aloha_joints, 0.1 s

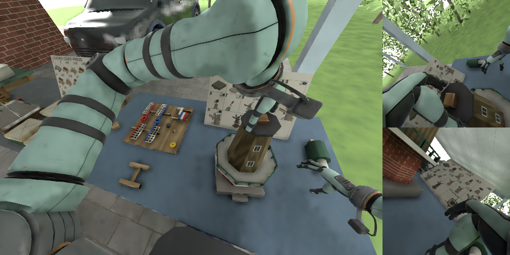R joints 16 81 -29 119 63 -16 23, 475 -271 57, 23 31 -92, 81 46 36, 71, tips 13 -2 104, 18 81 106, 3 81 105. L joints 107 42 -53 117 110 -110 104, 440 -36 333, 0 -3 -100, -86 50 -1, 80, tips 13 6 104, 17 -87 105, 4 -87 105. Torso joints 161. Base. Head 20 36. Camera 197 28 551, 60 28 -75, 33 -94 -8
[1.867, 0.728, -0.931, 2.041, 1.913, -1.927, 1.807, 0.99, 0.013, 0.006, 0.104, 0.017, -0.087, 0.105, 0.004, -0.087, 0.105, 0.288, 1.415, -0.507, 2.081, 1.108, -0.276, 0.396, 0.88, 0.013, -0.002, 0.104, 0.018, 0.081, 0.106, 0.003, 0.081, 0.105, 0.161, 0.000, 0.000, 0.000, 0.348, 0.631]

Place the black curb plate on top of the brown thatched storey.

[1.884, 0.767, -0.901, 2.030, 1.956, -1.926, 1.776, 1.00, 0.013, 0.010, 0.104, 0.017, -0.088, 0.104, 0.004, -0.090, 0.105, 0.563, 1.527, -0.791, 2.047, 1.374, -0.153, 0.056, 0.96, 0.013, -0.006, 0.104, 0.018, 0.084, 0.106, 0.003, 0.084, 0.105, 0.161, 0.000, 0.000, 0.000, 0.349, 0.631]
